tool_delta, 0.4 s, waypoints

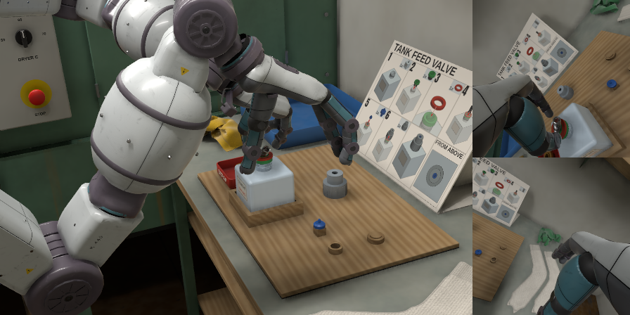R 57 408 855, 1 100 0, 98 -1 18, 119, tips 21 -13 152, 30 130 154, 6 130 155. L 18 557 1240, -12 94 33, -94 0 -34, 19, tips 21 -31 153, 23 -86 155, 8 -54 93. Base. Camera 732, -3 43 90, 100 7 0

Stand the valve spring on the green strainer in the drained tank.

R500500500500500500500 L518499489499456499501t500499500i500501500m500500500 B500500500
